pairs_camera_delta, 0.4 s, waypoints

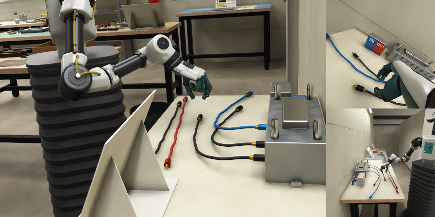R 125 -47 1525, 19 89 40, 95 -6 -31, 27, tips 15 26 124, 24 68 126, 6 68 125, -10 40 66, -21 39 60. Base. Camera 521, -9 -95 -29

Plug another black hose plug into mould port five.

position x=-1 y=+0 z=-1 rotation rx=+0.0 ry=+0.0 rz=-0.1 grip=+1 thumb thumb_x=+0 thumb_y=+0 thumb_z=+1 middle middle_x=+0 middle_y=+1 middle_z=+0 little little_x=-1 little_y=+0 little_z=+0 | base forward=+0 left=+29 turn_left=+1.1
